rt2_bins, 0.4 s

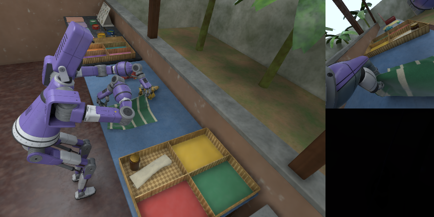R 295 39 134, -5 1 -100, -99 12 6, 0, tips 14 43 122, 21 55 124, 4 55 124, -13 52 122. L 621 36 148, 0 -13 -99, -35 93 -12, 0, tips 15 -40 124, 21 -53 126, 4 -50 124, -12 -47 122. Base. Camera 139 -996 1025, 41 63 -66, 88 -45 11

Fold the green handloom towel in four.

0 129 100 114 131 114 144 255 128 128 128 128 128 128 128 128 128 128 128 128 130 97 115 148 131 129 255 128 128 128 128 128 128 128 128 128 128 128 128 128 128 128
